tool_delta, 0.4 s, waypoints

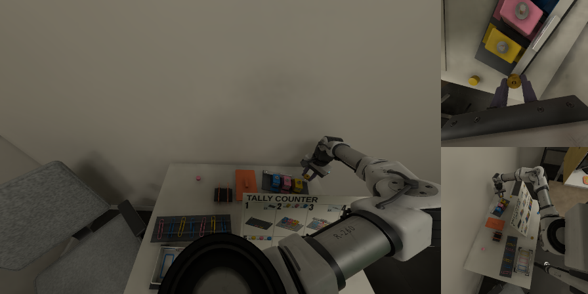R 442 634 422, 0 100 0, -50 0 86, 26. Base. Camera 693, 0 71 71, 100 0 0

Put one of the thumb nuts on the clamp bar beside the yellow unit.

R500500503501500500474 B499500500
